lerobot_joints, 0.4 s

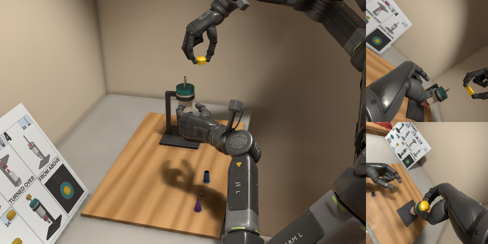R joints 125 50 -98 96 102 -66 13, 534 -187 305, 1 0 -100, 82 58 1, 23, tips 15 26 124, 24 66 125, 6 64 125, -11 43 56, -22 42 51. L joints 42 22 -56 121 -20 -53 146, 510 -53 214, 47 -89 0, -89 -47 0, 13, tips 15 -27 124, 16 -66 126, 6 -44 74, -10 -41 66, -22 -39 60. Torso joints 225. Base. Camera 153 815 700, 35 -80 -49, -92 -40 -1
{"right_j1.pos": 124.9, "right_j2.pos": 49.8, "right_j3.pos": -97.5, "right_j4.pos": 95.7, "right_j5.pos": 102.1, "right_j6.pos": -66.0, "right_j7.pos": 12.5, "right_grip.pos": 24, "right_thumb_x.pos": 14.7, "right_thumb_y.pos": 26.5, "right_thumb_z.pos": 124.4, "right_index_x.pos": 23.6, "right_index_y.pos": 65.6, "right_index_z.pos": 125.2, "right_middle_x.pos": 5.7, "right_middle_y.pos": 64.2, "right_middle_z.pos": 125.0, "right_ring_x.pos": -10.5, "right_ring_y.pos": 43.3, "right_ring_z.pos": 55.8, "right_little_x.pos": -22.2, "right_little_y.pos": 41.9, "right_little_z.pos": 51.1, "left_j1.pos": 42.2, "left_j2.pos": 22.3, "left_j3.pos": -56.5, "left_j4.pos": 121.1, "left_j5.pos": -20.4, "left_j6.pos": -53.2, "left_j7.pos": 145.9, "left_grip.pos": 14, "left_thumb_x.pos": 15.3, "left_thumb_y.pos": -26.5, "left_thumb_z.pos": 124.2, "left_index_x.pos": 15.6, "left_index_y.pos": -66.2, "left_index_z.pos": 125.6, "left_middle_x.pos": 6.1, "left_middle_y.pos": -43.6, "left_middle_z.pos": 74.2, "left_ring_x.pos": -10.0, "left_ring_y.pos": -40.6, "left_ring_z.pos": 66.2, "left_little_x.pos": -21.6, "left_little_y.pos": -39.3, "left_little_z.pos": 59.7, "t1.pos": 225.1, "forward.pos": 0.0, "left.pos": 0.0, "turn_left.pos": 0.0}

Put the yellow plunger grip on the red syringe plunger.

{"right_j1.pos": 119.4, "right_j2.pos": 47.2, "right_j3.pos": -92.0, "right_j4.pos": 85.9, "right_j5.pos": 112.2, "right_j6.pos": -69.3, "right_j7.pos": -11.5, "right_grip.pos": 9, "right_thumb_x.pos": 16.2, "right_thumb_y.pos": 42.7, "right_thumb_z.pos": 120.2, "right_index_x.pos": 22.7, "right_index_y.pos": 57.1, "right_index_z.pos": 123.1, "right_middle_x.pos": 5.6, "right_middle_y.pos": 58.9, "right_middle_z.pos": 123.0, "right_ring_x.pos": -10.3, "right_ring_y.pos": 42.7, "right_ring_z.pos": 56.0, "right_little_x.pos": -21.8, "right_little_y.pos": 41.9, "right_little_z.pos": 51.2, "left_j1.pos": 43.7, "left_j2.pos": 17.3, "left_j3.pos": -56.9, "left_j4.pos": 116.3, "left_j5.pos": -21.2, "left_j6.pos": -53.0, "left_j7.pos": 145.0, "left_grip.pos": 14, "left_thumb_x.pos": 15.4, "left_thumb_y.pos": -26.4, "left_thumb_z.pos": 124.3, "left_index_x.pos": 15.4, "left_index_y.pos": -66.7, "left_index_z.pos": 125.7, "left_middle_x.pos": 6.0, "left_middle_y.pos": -43.6, "left_middle_z.pos": 74.2, "left_ring_x.pos": -10.0, "left_ring_y.pos": -40.6, "left_ring_z.pos": 66.3, "left_little_x.pos": -21.2, "left_little_y.pos": -38.6, "left_little_z.pos": 59.5, "t1.pos": 225.2, "forward.pos": -0.1, "left.pos": -0.2, "turn_left.pos": 0.0}
